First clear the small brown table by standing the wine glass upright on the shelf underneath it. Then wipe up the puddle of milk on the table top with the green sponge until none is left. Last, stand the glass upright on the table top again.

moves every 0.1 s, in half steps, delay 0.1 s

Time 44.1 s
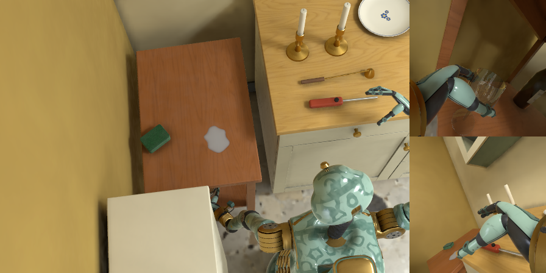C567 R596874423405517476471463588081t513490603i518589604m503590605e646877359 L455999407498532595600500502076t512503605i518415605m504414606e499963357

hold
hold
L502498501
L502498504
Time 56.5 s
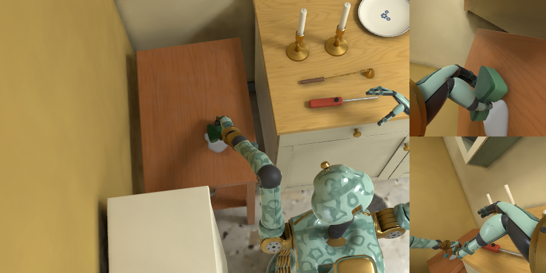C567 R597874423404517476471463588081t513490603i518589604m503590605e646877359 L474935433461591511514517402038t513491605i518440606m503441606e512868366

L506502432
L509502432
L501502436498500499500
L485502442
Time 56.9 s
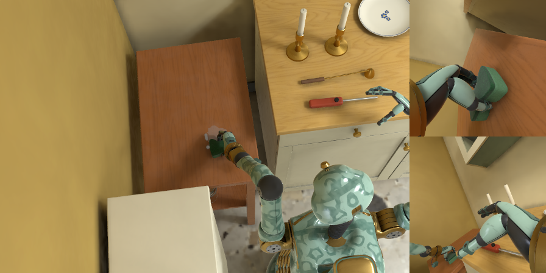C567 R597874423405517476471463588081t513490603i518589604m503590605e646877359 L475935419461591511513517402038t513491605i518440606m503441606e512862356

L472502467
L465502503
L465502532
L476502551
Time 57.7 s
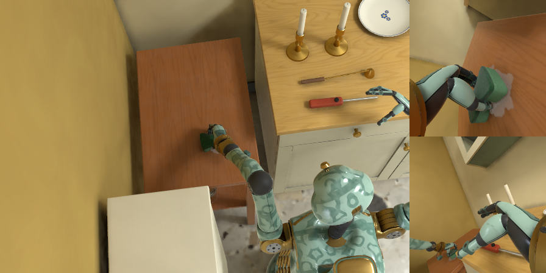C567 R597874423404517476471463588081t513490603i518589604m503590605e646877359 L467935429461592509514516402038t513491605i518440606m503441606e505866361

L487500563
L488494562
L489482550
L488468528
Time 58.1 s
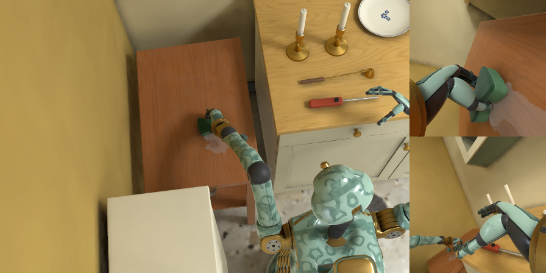C567 R597874423404517476471463588081t513490603i518589604m503590605e646877359 L464934444461592509514515402038t513491605i518440606m503441606e505873371

L476464501502494501500
L448468477502484501500
L424476462502476501500
L409484456502470501500
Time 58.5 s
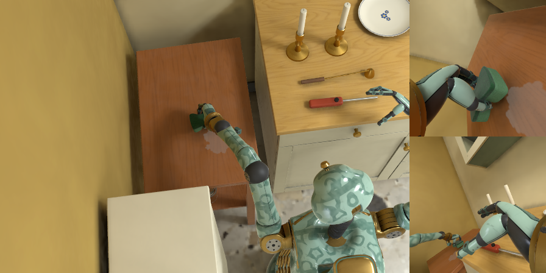C567 R597874423404517476471463588081t513490603i518589604m503590605e646877359 L456927443460592506522516404038t513491605i518440606m503441606e503875372

L403492455500468500500
L404496453500468500500
L404502453500468500500
L404510453501470503500
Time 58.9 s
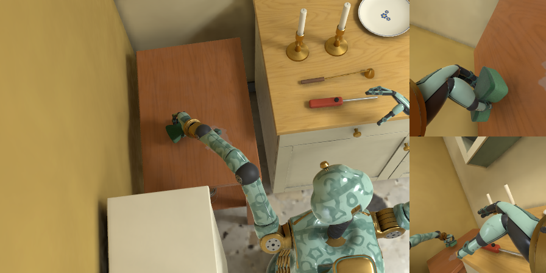C567 R596874423404517476471463588081t513490603i518589604m503590605e646877359 L435925433461592497544516412038t513491605i518440606m503441606e496877372

L418520458501474503500
L439530469499480502500
L463532480499486502500
L485528490
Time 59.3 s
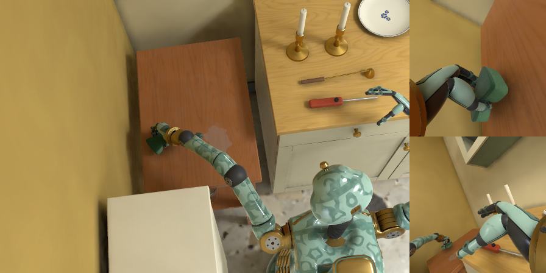C567 R596874423405518476471463588081t513490603i518589604m503590605e646877359 L418930426462592489559516421038t513491605i518440606m503441606e487885373

L497518493502498501500
L501508496
hold
hold
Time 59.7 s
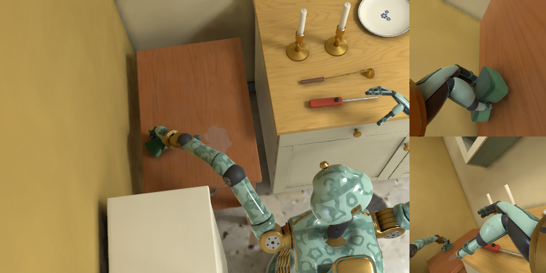C567 R596874423405517476471463588081t513490603i518589604m503590605e646877359 L417934425461592489561516422038t513491605i518440606m503441606e486887374

hold
hold
L501498498
hold
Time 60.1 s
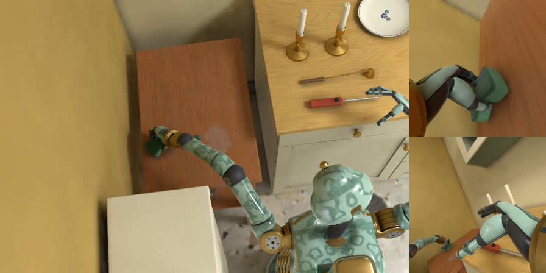C567 R596874423405517476471463588081t513490603i518589604m503590605e646877359 L417934425461592489561516422038t513491605i518440606m503441606e486888374

L501500498
hold
hold
hold
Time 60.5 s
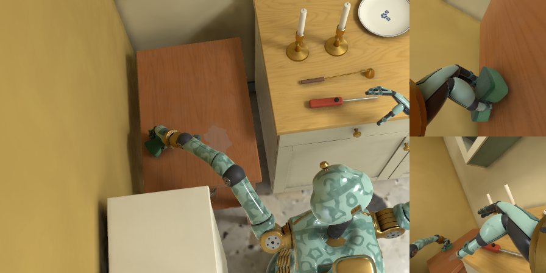C567 R596874423405517476471463588081t513490603i518589604m503590605e646877359 L417934426461592489561516422038t513491605i518440606m503441606e486888374

L502502497t500495500i500501500m500501500
L502504497t500505501i500489501m500488501
L502504497t500515499i500477500m500480501
L502500497t500517498i500475498m500476500
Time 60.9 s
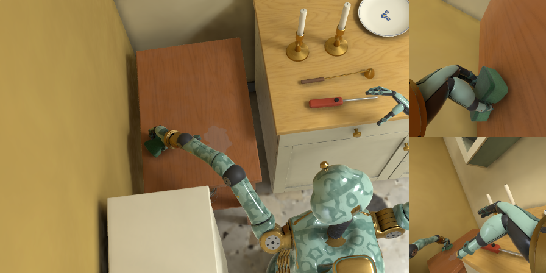C567 R596874423405517476471463588081t513490603i518589604m503590605e646877359 L417934426461592489561516422044t512494605i518436607m503437607e486888374

L504488498502498501500t500515497i500479495m500477497
L508472496504498501500t500508498i500490497m500487497
L515464488512494501500t500502499i500497499m500495498
L522464481521490502500
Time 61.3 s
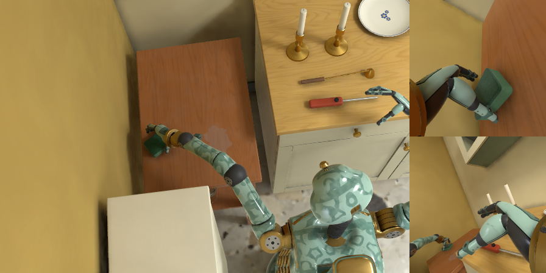C567 R596874423405518476471463588081t513490603i518589604m503590605e646877359 L418930425461592491562519424081t512511603i518411604m503410605e487886374

L525470476527486503500t500499500
L526478472531484504500
L524486471534482503500
L523490469534482503500
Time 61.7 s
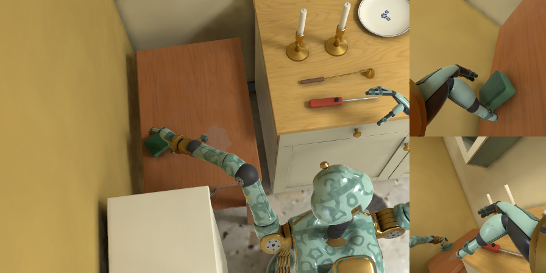C567 R596874423405517476471463588081t513490603i518589604m503590605e646877359 L423924421459591507569536437081t512510603i518411604m503410605e496876370

L523494469531482504500
L523496469531482504500
L522496471532484502500e518484488
L520498473532484502500e511486488
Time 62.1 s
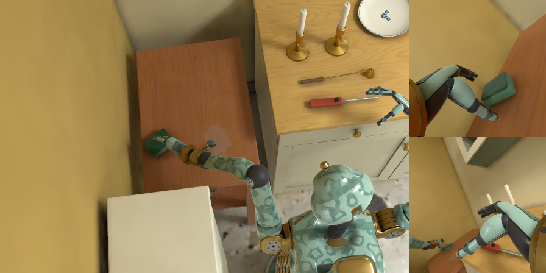C567 R596874423405517476471463588081t513490603i518589604m503590605e646877359 L428923415455586524575551458081t512510603i518411604m503410605e503871367

L519502472534482503500
L520504473534482503500
L522504471531484504500
L522504471531484504500
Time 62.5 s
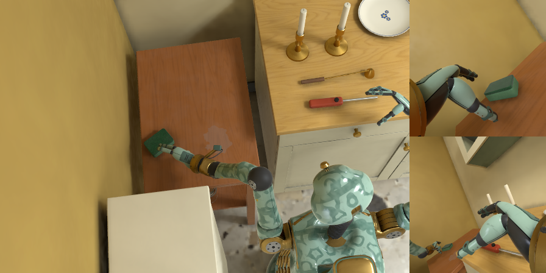C567 R596874423405517476471463588081t513490603i518589604m503590605e646877359 L432922410449578538577560480081t512510603i518411604m503410605e506868365

L522504471534482503500
L522504471534482503500
L524504471531482504500
L525504469531480504500
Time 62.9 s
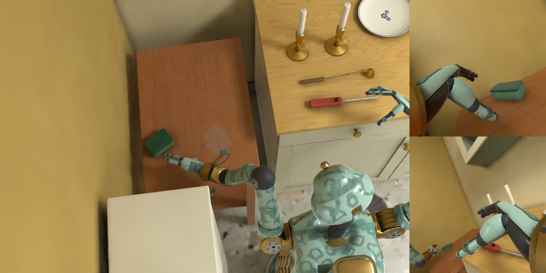C567 R596874423404517476471463588081t513490603i518589604m503590605e646877359 L437922403441563550576564509081t512510603i518411604m503410605e508868365

L527506467533480505500
L529506467533480505500
L530506465530480505500
L533506464530480505500
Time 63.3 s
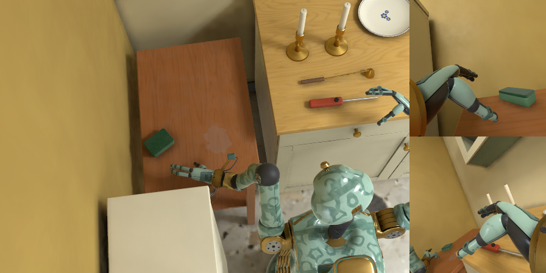C567 R597874423404517476471463588081t513490603i518589604m503590605e646877359 L444923396431548554570561536081t512510603i518411604m503410605e511870368

L536506464530478505500
L538506461527476506500
L546506456527474506500
L551508452524472507500e518512509
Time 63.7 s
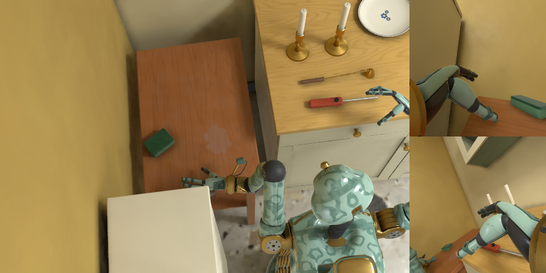C567 R597874423404517476471463588081t513490603i518589604m503590605e646877359 L451923389421534551561555557081t512510603i518411604m503410605e516873372

L560508446520468506500e510510507
L567512439517466504500e513510509
L571524439513470502500e508520517
L571540444513478499500e507534526
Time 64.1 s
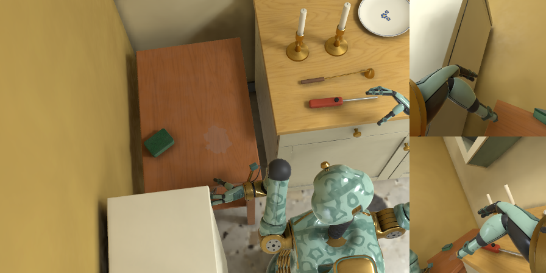C567 R597874423404517476471463588081t513490603i518589604m503590605e646877359 L464924376409522536542547578081t512510603i518411604m503410605e520875373

L560560456512490493500e505552537
L546580470512504489500e498572547
L530596487512518486500e500592548
L519608496510526485500e497612544
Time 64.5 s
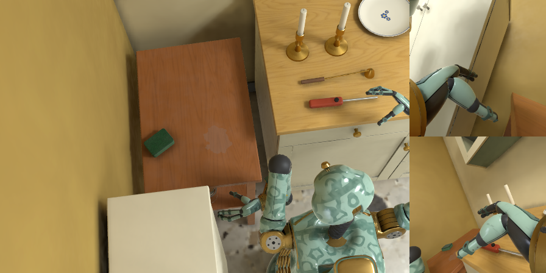C567 R597874423404517476471463588081t513490603i518589604m503590605e646877359 L478938366409522534540537584081t512510603i518411604m503410605e521887381

L516612498510530485500e499626531
Re501502503 L514612497511532491500e503632514
Re494496506 L511612498512532496500e511636495
L507612497513532499500e521630476
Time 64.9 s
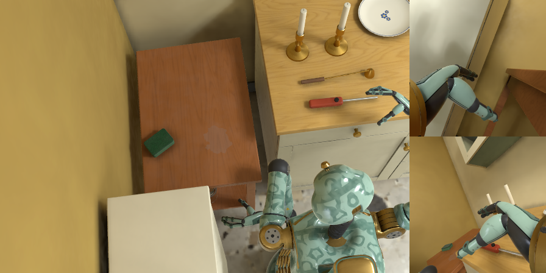C567 R597874423404517476471463588081t513490603i518589604m503590605e646877359 L482963367421524557562528574081t512510603i518411604m503410605e522915388

L498612499513534499500e520616463
L488608504509534497500
L473604508505532489500
L461600512501532484500
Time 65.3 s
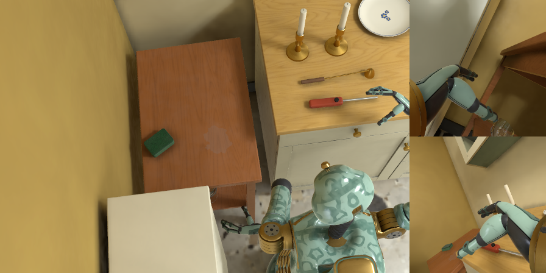C567 R597874423404517476471463588081t513490603i518589604m503590605e646877359 L481987369439518577579521558081t512510603i518411604m503410605e525942380

L450592517497530479500
L443582520493528474500
L446570520493524474500
L451556516493520478500
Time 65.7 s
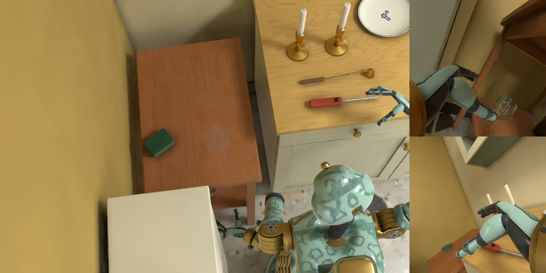C567 R596874423404517476471463588081t513490603i518589604m503590605e646877359 L471999374462527588592509537081t513510603i518411604m503410605e519955371

L463538512492514483500
L477522506495506489500
L489510502496502495500
hold
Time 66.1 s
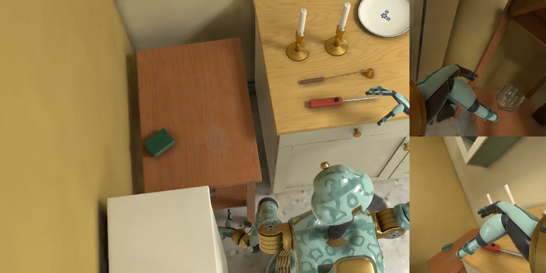C567 R597874423404517476471463588081t513490603i518589604m503590605e646877359 L465999377473533590596500529081t513510603i518411604m503410605e514958368

hold
L498500499
hold
L497502501
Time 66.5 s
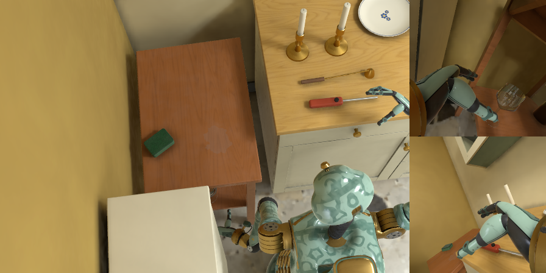C567 R597874423404517476471463588081t513490603i518589604m503590605e646877359 L465999377473534590596500528081t513510603i518411604m503410605e513958368

L496502499
hold
hold
hold
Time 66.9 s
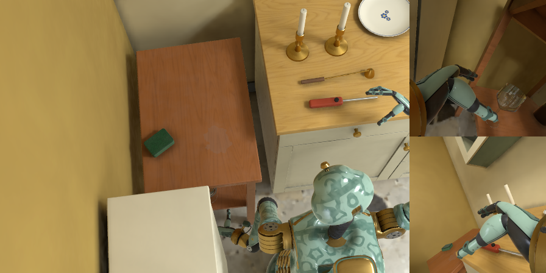C567 R597874423404517476471463588081t513490603i518589604m503590605e646877359 L464999377473534590596500529081t513510603i518411604m503410605e513958368

hold
hold
hold
hold
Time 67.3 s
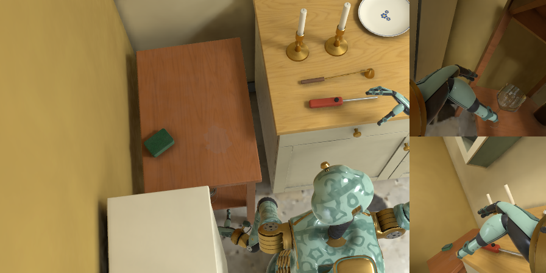C567 R597874423404517476471463588081t513490603i518589604m503590605e646877359 L464999377473534590596500529081t513510603i518411604m503410605e513958368

hold
hold
hold
hold
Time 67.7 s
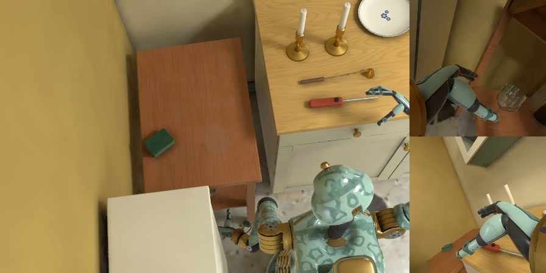C567 R597874423404517476471463588081t513490603i518589604m503590605e646877359 L464999377473534590596500529081t513510603i518411604m503410605e513958368

hold
hold
hold
L494504508
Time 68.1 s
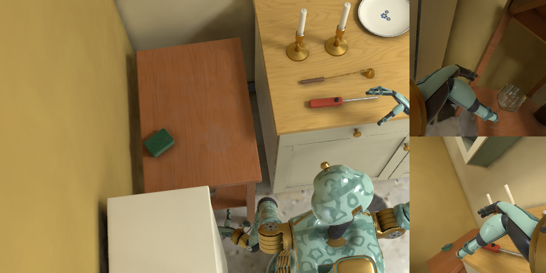C567 R597874423404517476471463588081t513490603i518589604m503590605e646877359 L464999377473534590596500529081t513510603i518411604m503410605e513958368

L491506521500504500500
L486512536500508500500
L479516551500510500500
L474518564501512498500
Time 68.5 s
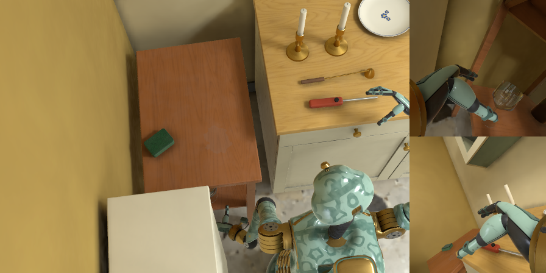C567 R597874423404517476471463588081t513490603i518589604m503590605e646877359 L462999383477534591597500525081t513510603i518411604m503410605e512958368

L472520571501514498500
L475518567500516500500
L479514561500516500500
L485510548500512500500
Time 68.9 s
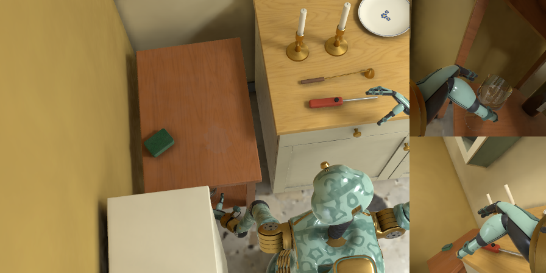C567 R597874423404517476471463588081t513490603i518589604m503590605e646877359 L458999397485533593599500515081t513510603i518411604m503410605e506959366

L490506534500510500500
L492504519498508499500
L496502509t500491501i500504501m500505500
L498502506500502500500t500484501i500512501m500513500
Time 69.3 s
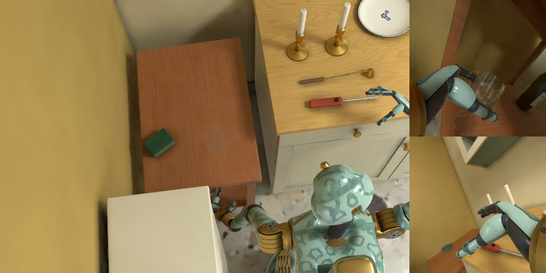C567 R596874423404517476471463588081t513490603i518589604m503590605e646877359 L455999406493534594600500507081t513510603i518411604m503410605e502961362

L497502505t500490501i500513501m500513500
L498500503t500493500i500511500m500512500
Lt500498500i500504500m500505500
Lt500493500i500501500m500500501
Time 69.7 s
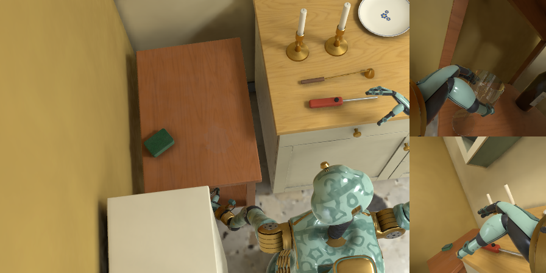C567 R596874423404517476471463588081t513490603i518589604m503590605e646877359 L455999407494534594600500506063t513499604i518424605m503423605e501961361

Lt501486500i500504500m500502500
L500494500t501480500i500509501m500505500
L498486499i499510501
L499476497t501481499i499512500m500508499
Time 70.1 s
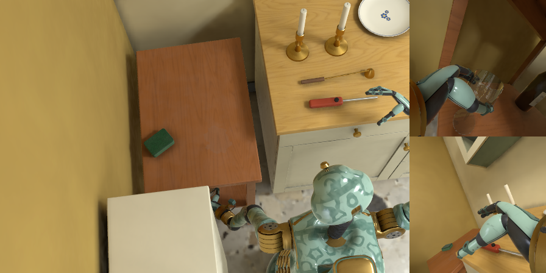C567 R596874423404517476471463588081t513490603i518589604m503590605e646877359 L455999407494534594600500506061t513496604i518423605m503421605e501961362

L501468498t501482499m500509499e519478537
L500472500e517482528
L498480499e509488516
L499490497
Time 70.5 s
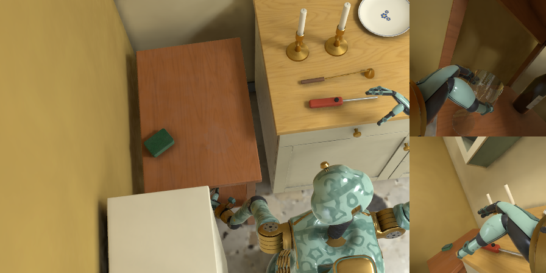C567 R597874423404517476471463588081t513490603i518589604m503590605e646877359 L455999407494534594600500506061t512496605i517423605m503422605e504956369

hold
hold
hold
hold
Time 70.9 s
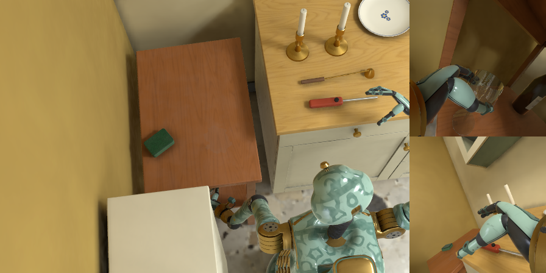C567 R596874423404517476471463588081t513490603i518589604m503590605e646877359 L455999407494534594600500506061t512496605i517423605m503422605e505956370

hold
L501498498
hold
hold
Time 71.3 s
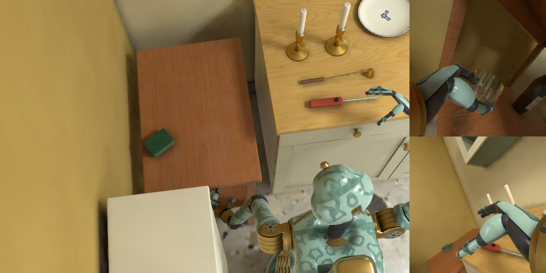C567 R596874423404517476471463588081t513490603i518589604m503590605e646877359 L455999407494534594600500506061t512496605i517423605m503422605e505956370

L500500500
hold
L506498492500502500500
L517492478500508500500
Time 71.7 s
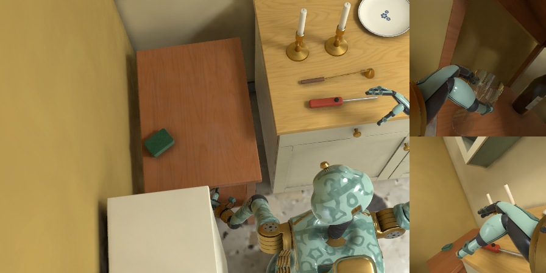C567 R596874423404517476471463588081t513490603i518589604m503590605e646877359 L455999407494534594600500506061t512496605i517423605m503422605e505956370

L535484458500514500500
L553476439500518500500
L563468427500518500500
L566462422501516498500
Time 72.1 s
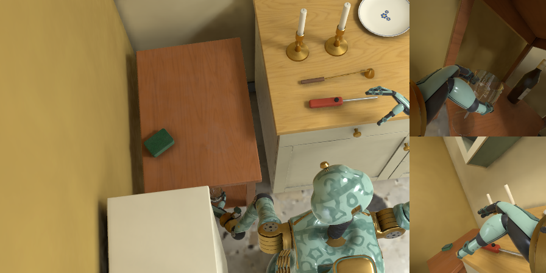C567 R596874423404517476471463588081t513490603i518589604m503590605e646877359 L464999396504535594600500495061t512496605i517423605m503422605e510955371

L565454423503510499500
L564444429502502501500e545496501
L559436440502488501500
L549430451503476499500
